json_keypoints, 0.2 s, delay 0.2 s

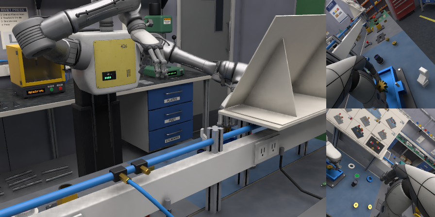R 553 -104 314, 0 0 -100, 100 0 0, 104, tips 9 -10 133, 25 112 135, 7 113 135, -11 113 131. L 675 145 75, 1 -1 -100, -27 96 -1, 15, tips 16 -29 122, 18 -72 123, 7 -49 68, -11 -46 60. Camera 1452 -762 501, -76 59 -27, 62 79 -2
{"right": {"points": [553.1, -103.9, 433.5, 491.1, -104.1, 313.6, 614.8, -104.0, 313.4], "thumb": [8.8, -9.9, 133.1], "index": [24.9, 112.2, 134.9], "middle": [6.5, 112.7, 135.3], "ring": [-11.4, 113.1, 131.4]}, "left": {"points": [673.9, 146.4, 195.3, 669.9, 162.2, 75.1, 679.5, 128.6, 75.5], "thumb": [16.2, -29.3, 121.6], "index": [18.2, -72.0, 123.0], "middle": [6.9, -49.1, 67.6], "ring": [-11.1, -46.3, 60.3]}}

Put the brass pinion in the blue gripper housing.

{"right": {"points": [553.1, -103.6, 433.5, 491.0, -103.9, 313.6, 614.7, -104.0, 313.4]}, "left": {"points": [674.0, 147.9, 186.8, 672.1, 156.5, 66.7, 677.6, 137.2, 66.9], "thumb": [16.7, -40.2, 118.6], "index": [19.7, -61.6, 119.5], "middle": [6.9, -49.1, 67.5], "ring": [-11.0, -45.7, 60.5]}}
